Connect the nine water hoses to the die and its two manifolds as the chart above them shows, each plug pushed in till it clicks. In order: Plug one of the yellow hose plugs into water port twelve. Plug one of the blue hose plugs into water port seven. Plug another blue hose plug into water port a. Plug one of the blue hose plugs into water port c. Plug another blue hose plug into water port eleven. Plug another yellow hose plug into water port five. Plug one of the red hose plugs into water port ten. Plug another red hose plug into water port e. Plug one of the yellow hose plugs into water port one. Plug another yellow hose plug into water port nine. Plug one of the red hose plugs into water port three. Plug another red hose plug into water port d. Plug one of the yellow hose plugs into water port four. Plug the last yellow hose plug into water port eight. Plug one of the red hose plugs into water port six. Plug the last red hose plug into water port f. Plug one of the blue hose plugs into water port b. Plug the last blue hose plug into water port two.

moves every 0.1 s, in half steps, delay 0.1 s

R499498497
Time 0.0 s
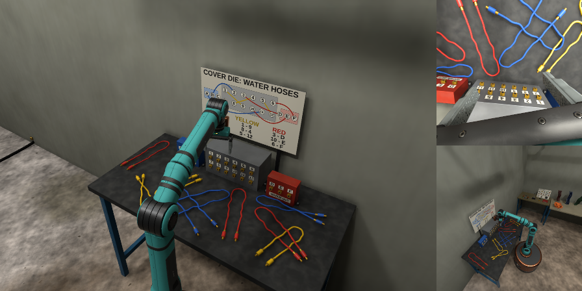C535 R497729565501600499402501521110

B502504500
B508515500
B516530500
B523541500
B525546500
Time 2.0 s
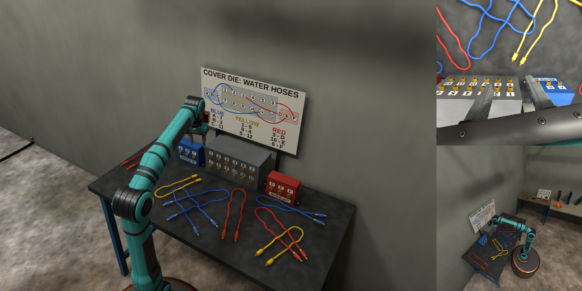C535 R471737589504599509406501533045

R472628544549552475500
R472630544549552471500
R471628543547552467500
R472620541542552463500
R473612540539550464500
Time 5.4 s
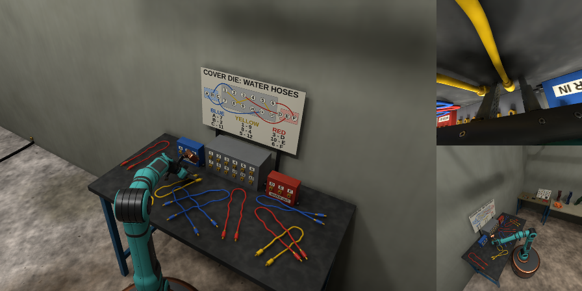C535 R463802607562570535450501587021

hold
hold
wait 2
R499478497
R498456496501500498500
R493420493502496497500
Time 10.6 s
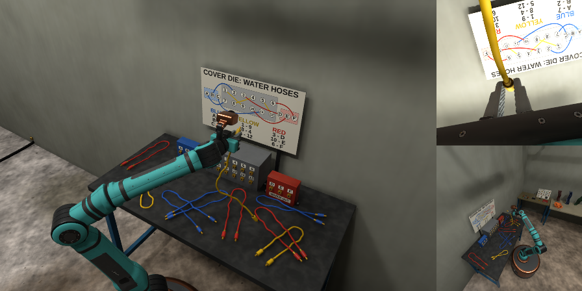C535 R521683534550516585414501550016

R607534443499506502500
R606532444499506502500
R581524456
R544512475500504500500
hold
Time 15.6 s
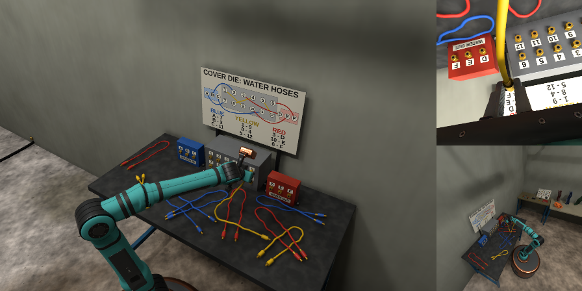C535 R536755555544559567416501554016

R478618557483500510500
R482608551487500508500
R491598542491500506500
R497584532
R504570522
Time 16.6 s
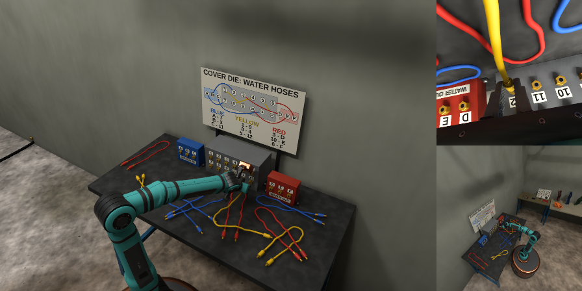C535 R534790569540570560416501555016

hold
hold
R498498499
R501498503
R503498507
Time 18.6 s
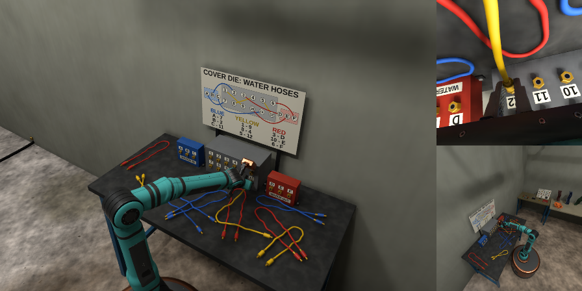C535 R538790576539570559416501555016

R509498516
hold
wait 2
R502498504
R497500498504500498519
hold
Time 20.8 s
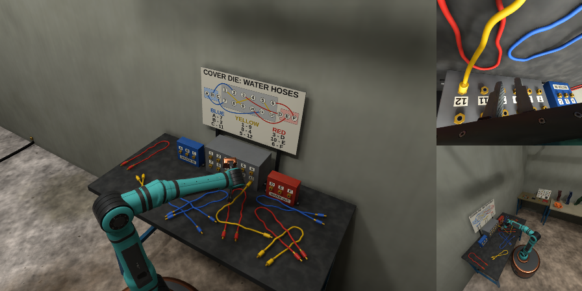C535 R509784566488577563402502479019

R409508466489424498500
R407508465491424496500
R407506465491424496500
R407506465490424493500
R409504466490424493500
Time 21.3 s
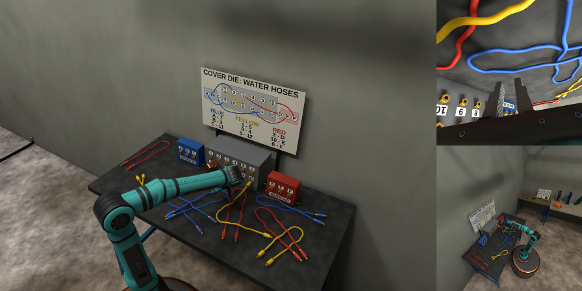C535 R491786560463581545424502435019

R410504465491424492500
R412502466493424493500
R412500466496422492500
R415498465496422492500
R416496464497424493500
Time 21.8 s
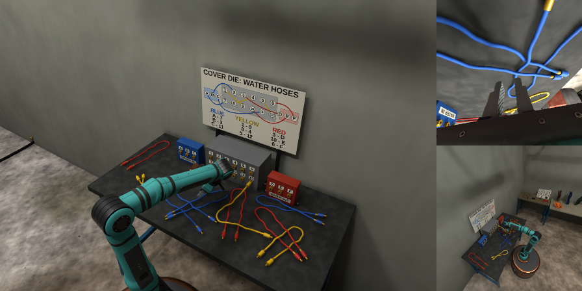C535 R472787552452586517470502405019

R420494464497424493500
R422492466500424493500
R426492466500424493500
R432494465502426494500
R441504469501434496500
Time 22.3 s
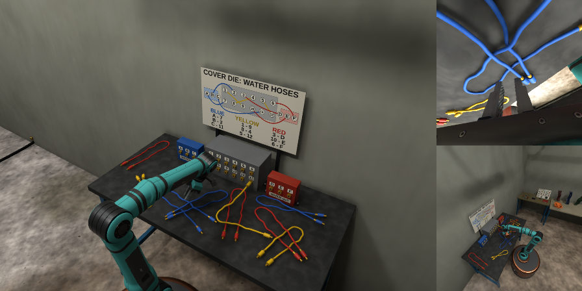C535 R455786545455589490526502403019

R452514474501444496500
R468528483501464498500
R482534490
R493528495500494500500
hold
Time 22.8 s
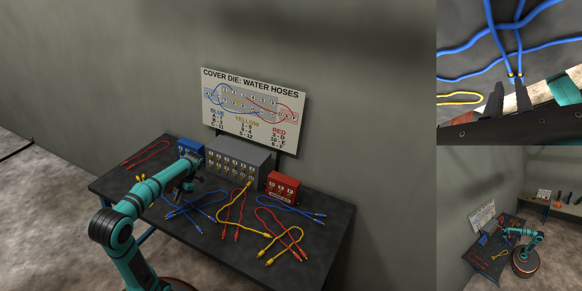C535 R445790540464590476559501419019

hold
hold
hold
R493510493500498500496
R488524489
R484536484
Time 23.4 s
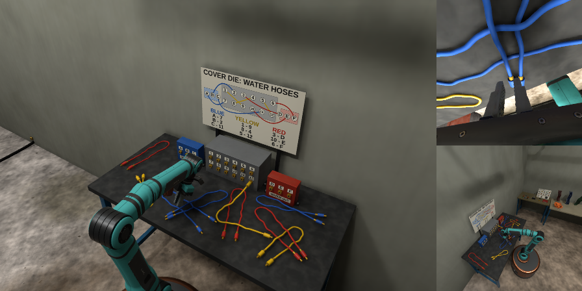C535 R445793540465590475560501420015

R486540485500498500500
R490536490
R495532494
R499526497
R501522498
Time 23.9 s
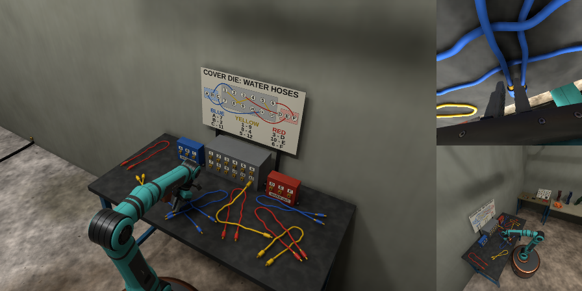C535 R442801538465590474561501420015

hold
hold
hold
R498498499500500500484
hold
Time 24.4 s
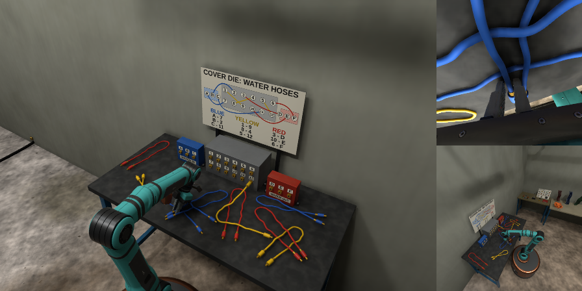C535 R442803538465590474560501420015

hold
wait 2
R496492499500504500500
R493484500500508500500
R489480502502514501500
R484480506502518501500
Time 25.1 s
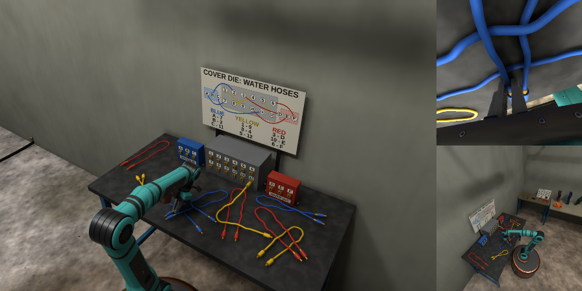C535 R442802538465590475559500419009

R478486507500526500500
R474490509500530500500
R473496511500532500500
R473500511502530501500
R476504510502528501500
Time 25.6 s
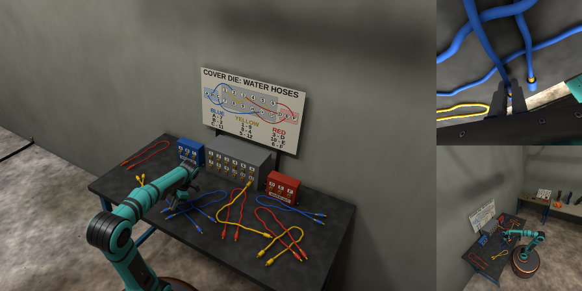C535 R438800540461590482543500410009

R481508506502524501500
R485512504500518500500
R489516502500512500515
R492512502500508500511
hold
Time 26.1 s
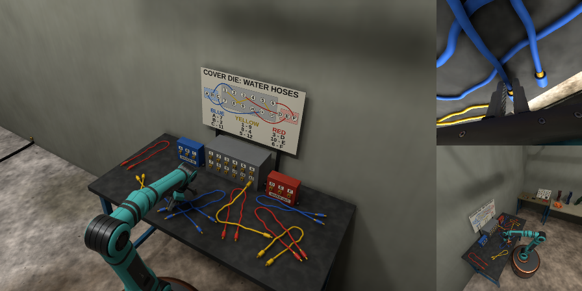C535 R434802542458590488528501404023

hold
R501496498
R501482498
R499468497501500503516
R495454497499498509500
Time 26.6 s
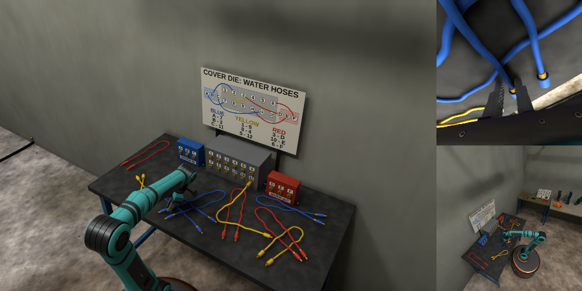C535 R433802542458590489526501403020

R492450494495498518500
R489454495492496526500
R489464495490496532500
R489474495490496532500
R491480496491498530500
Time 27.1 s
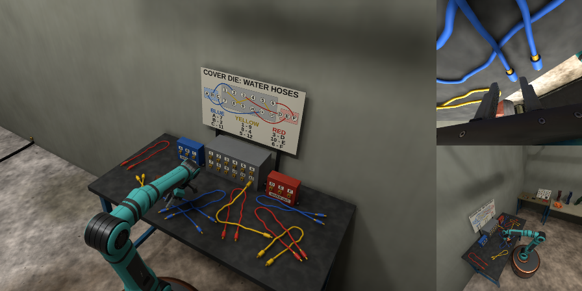C535 R432793541447583485528501404036

R491484496492498526500
R491486496493498524500
hold
hold
hold
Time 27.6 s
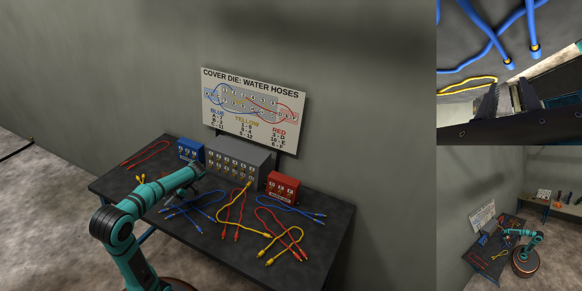C535 R430790541432571480529501404036

hold
hold
R495510494502500494490
R489524488502502489500
R487538484505502486500
R487544487505504486500
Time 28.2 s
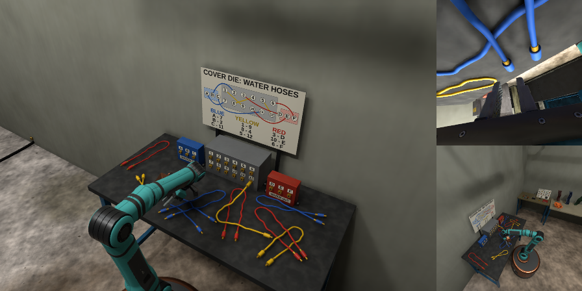C535 R429792540434573481529501404026

R494542491
R496536495502502494500
R499530497
R499524497
hold
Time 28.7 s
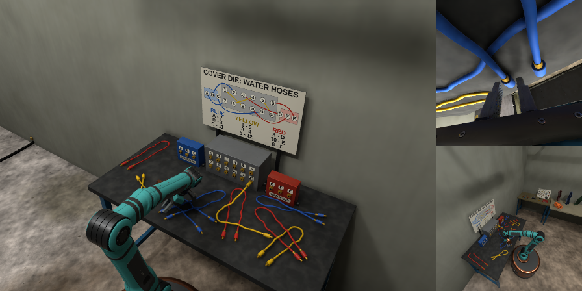C535 R428801539438576483527501404026

R499506497
hold
R500498500500500500474
hold
hold
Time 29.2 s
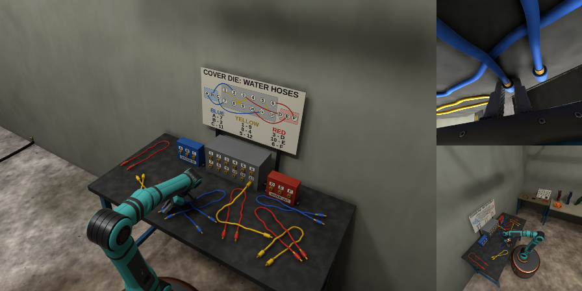C535 R428802539438576483527501404016

R499498497
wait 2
R499480497
R501458498
R508424506501508503500
R516396511498518506500
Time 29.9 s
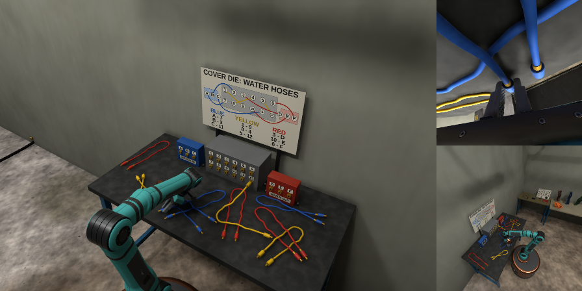C535 R428800539438576483527501404016

R530376520499530509500
R538368526499538512500
R542366531500544514500
R543364532499548516500
R545362533500548517500
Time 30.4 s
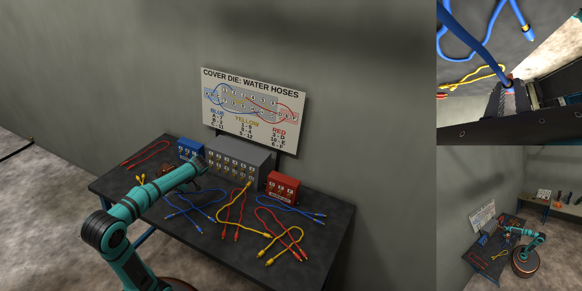C535 R435772544430571499503501400016

R545362533501548516500
R544362535503548517500
R545362533504548515500
R545362533506550516500
R544362535509550516500
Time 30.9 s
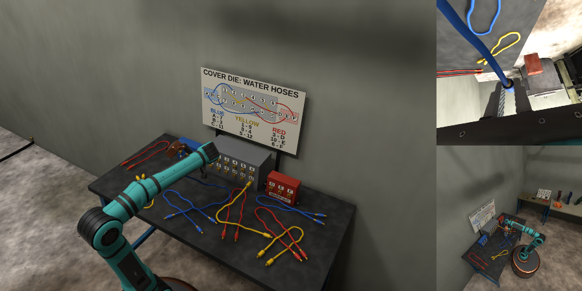C535 R444746551426564522472501404016

R541360536509550516500
R542358538510548514500
R540358537510548514500
R542358538513548513500
R542358538513548513500
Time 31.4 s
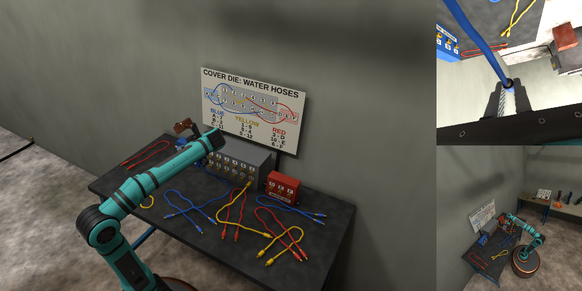C535 R453717559433554551440501420016

R543358537514548512500
R544360535515548510500
R545360533515548510500
R546360532516548509500
R549360531514548507500
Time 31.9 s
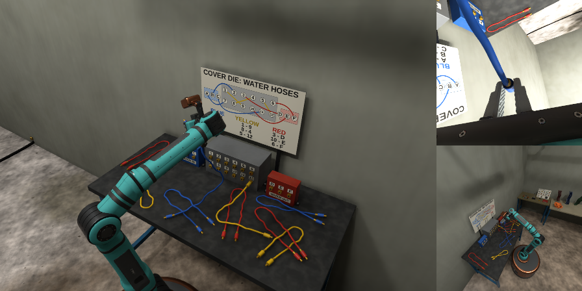C535 R463687567451544575417500445016

R553360529515546506500
R556358529517546504500
R558358528517544504500
R558358525518544502500
R560362522516542501500
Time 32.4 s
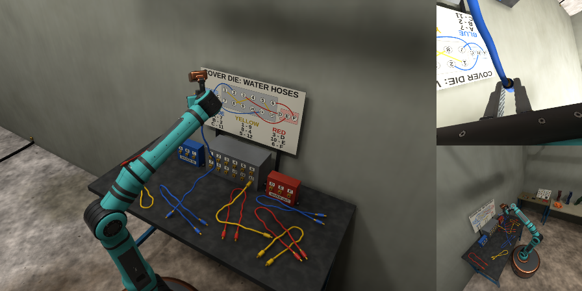C535 R474658574477534591403500475016

R559362521516542501500
R547366527517546500500
R528374536517550500500
R493408542514548497500
R463446540511540498500
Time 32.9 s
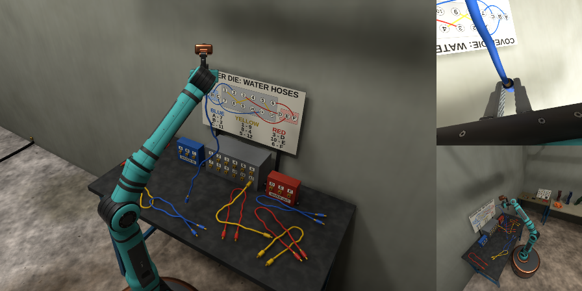C535 R486630580507524597400500507016

R441478540509534497500
R429500536507528497500
R422516536504524498500
R416528534503520499500
R411536534503518499500
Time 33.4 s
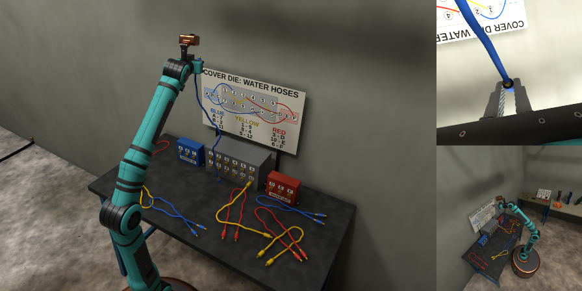C535 R475625589531519593405501532016

R409540534500518500500
R404544534500518500500
R403546535500518500500
R406548535500516500500
R414542530500514500500
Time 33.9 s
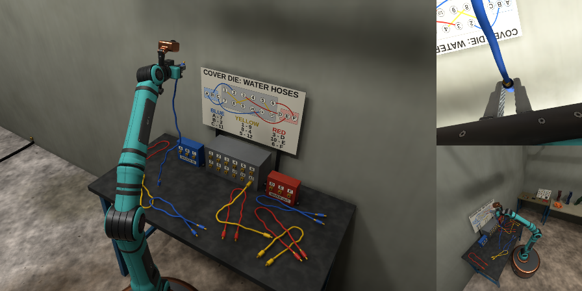C535 R456634597544518588411500545016

R423538527500512500500
R430536524500512500500
R439532521500510500500
R460520512
hold
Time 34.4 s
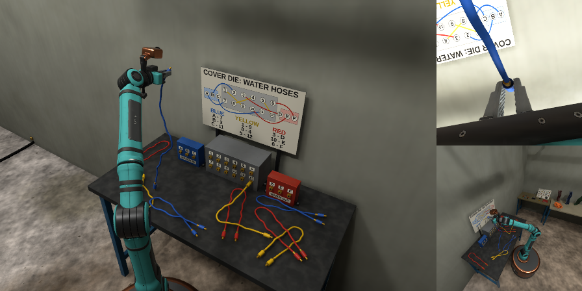C535 R439643603553517583416500554016

hold
hold
hold
R499498497
hold
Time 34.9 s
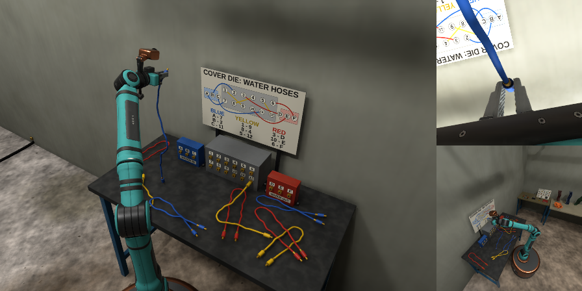C535 R437645604554518583416500554016

hold
hold
hold
hold
hold
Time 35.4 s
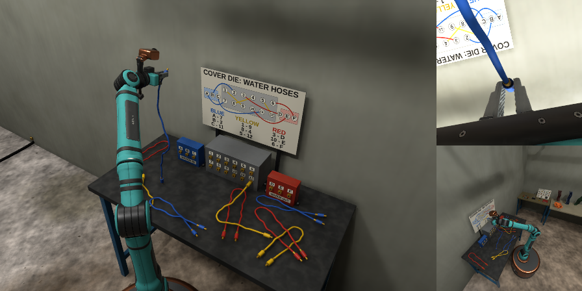C535 R437645604554518583416500554016

hold
hold
R502502497
R509528497495500504500
R518562498488500506500
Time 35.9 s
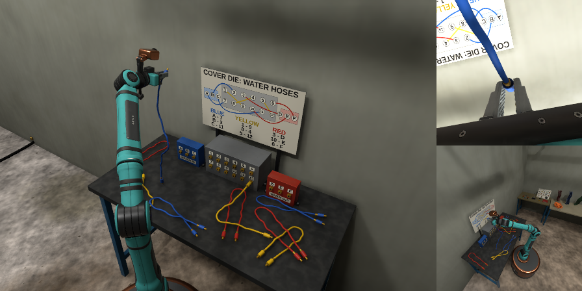C535 R437645604554518583416500554016

R528596498483500510500
R534618499479500512500
R537634499478500514500
R540642498477502516500
R541642497477502516500
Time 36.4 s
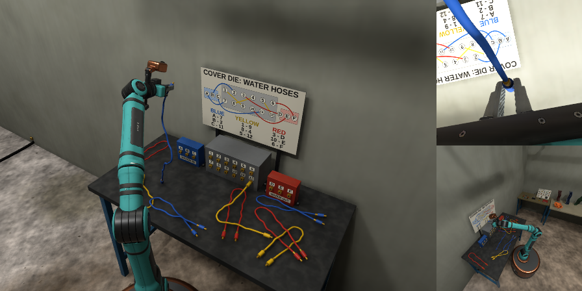C535 R444668605552532580416501554016

R541640497478500514500
R541642497479500512500
R542642495483500510500
R545638495484500509500
R546636497487500508500
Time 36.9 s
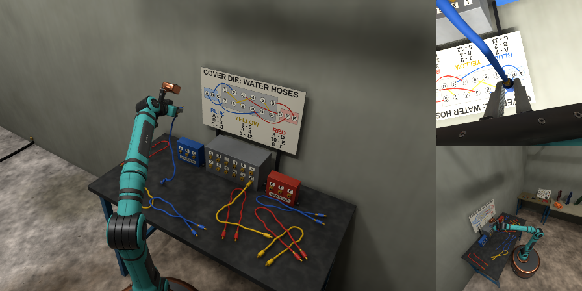C535 R452696605548546574416501554016

R546636500487502508500
R544638499487502508500
R546638497487502508500
R544638496487500508500
R544638496487500508500
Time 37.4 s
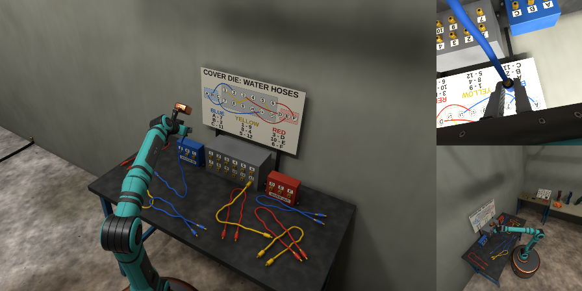C535 R462726605546556569416501555016

R544638496487500508500
R542638495487500508500
R543638493487500508500
R543636493488500506500
R542632495490500508500
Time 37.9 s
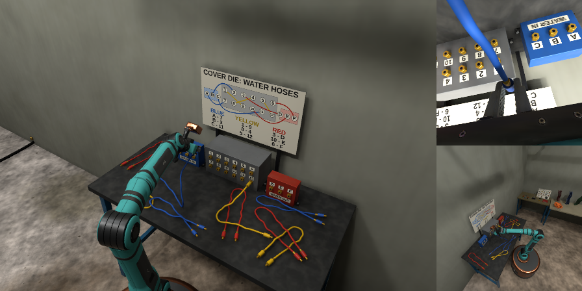C535 R472759604542565563416501554016

R537620499491500506500
R532608503
R522590508496500502500
R516574509
R510556510
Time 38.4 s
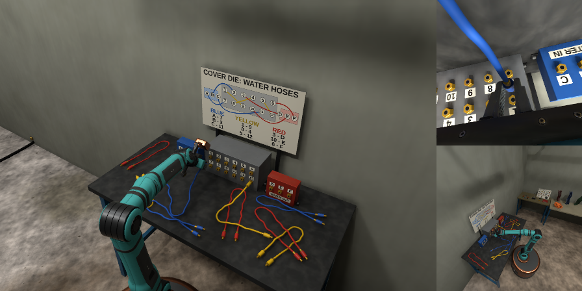C535 R479782605539570560416501554016

R507542507
R502524504
hold
hold
hold
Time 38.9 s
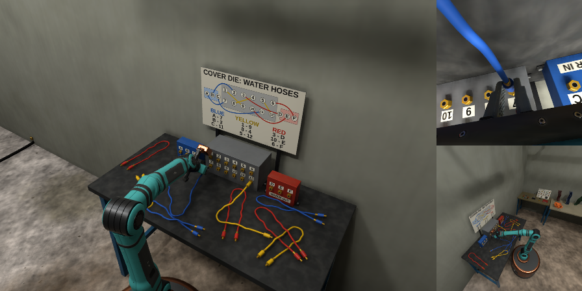C535 R480791607539570560416501554016

R500496500
R502496504499500502500
R505496506497500501500
R506498509
R508498510
R508496510
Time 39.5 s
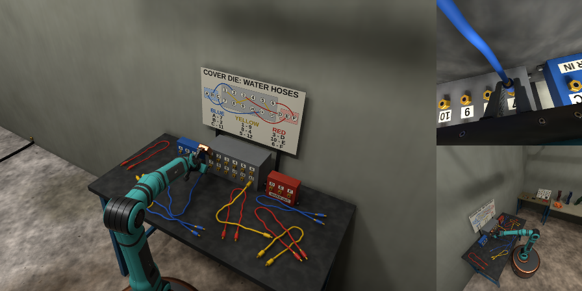C535 R481791608539571559416501554016

R508496510
R508498510
R508498510
R506498512
R508498513
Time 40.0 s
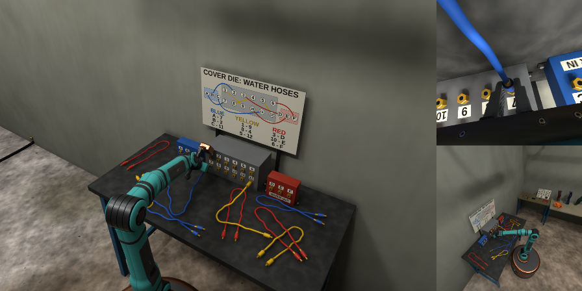C535 R483790610539571559416501554016

R508498513
R509498516
R509498516
R508500513
hold
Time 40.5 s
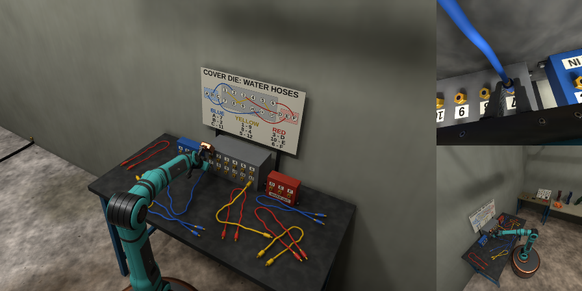C535 R484790612539572558416502555016

hold
R502498504
R499500497503500499519
hold
R498500496
hold
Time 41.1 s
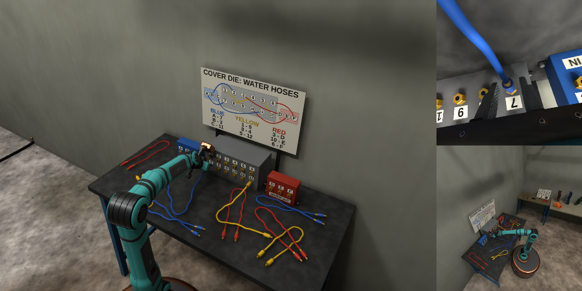C535 R484791612539571558416501555035

R496492495
R494476488
R482458480500496500500
R445450477497482501500
R404458480495464504500
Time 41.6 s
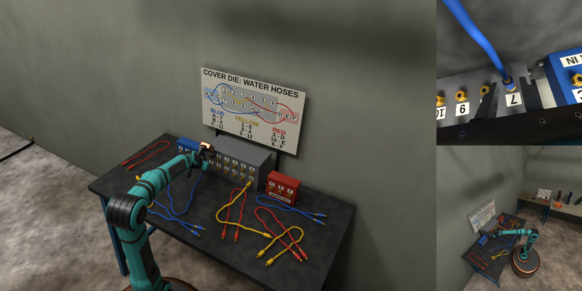C535 R483788611539571559416501554035

R366478490491446503500
R343496496489434505500
R327506500487426505500
R321504499485424504500
R321500496486424503500
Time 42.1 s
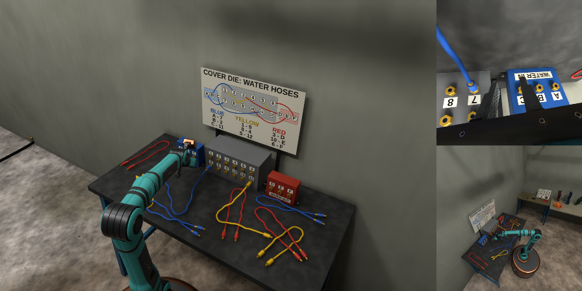C535 R456784609515576564402502520035

R325496494487426501500
R346502494489432502500
R374512496490444500500
R419528498492464502500
R458536498496480502500
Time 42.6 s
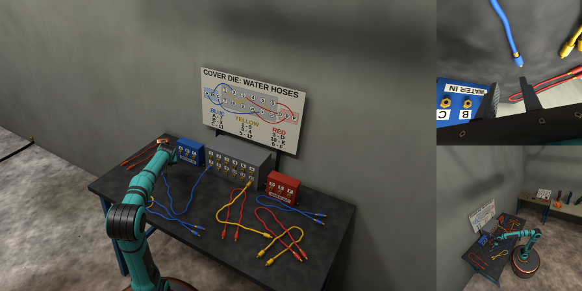C535 R422785608484581556405502470035

R485530497
hold
hold
hold
R501498498
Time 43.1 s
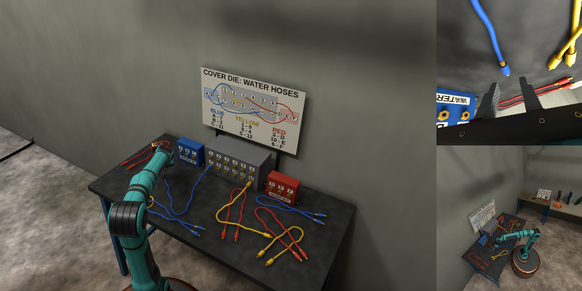C535 R416790608479582553408501462035

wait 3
R501498498
hold
hold
R500510507500498500500
R499524516500496500500
R496538524
R496542524500496500500
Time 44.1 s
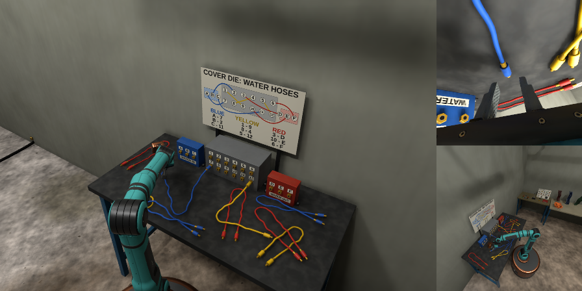C535 R416793610478582552408501461035

R496538517501496498500
R499534509
R499530502
R499524497
R499514497
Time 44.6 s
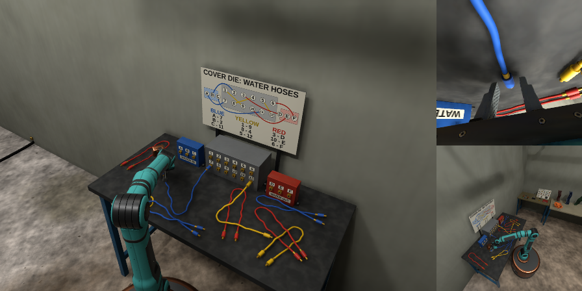C535 R416801613478582552409501459035

hold
hold
R501498498500500500465
hold
hold
